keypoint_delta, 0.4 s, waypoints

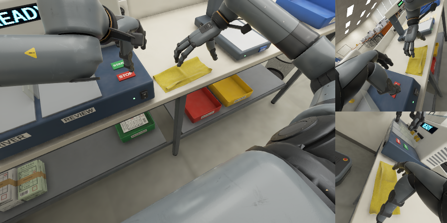R 110 412 511, -4 100 -4, -97 -5 -22, 96, tips 17 -28 115, 31 119 115, 6 121 116, -19 120 113. L -88 284 375, 4 98 17, -21 17 -96, 64, tips 17 -7 123, 27 -87 125, 6 -87 125, -13 -40 67. Head -28 56. Camera 1274, 0 83 56, 100 0 0

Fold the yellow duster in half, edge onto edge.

R457516497503497525525505465t500501501i500500500m500499501r500500501 L499500500500501496502499505t500501500i500500500m500500500r500499500 E501500
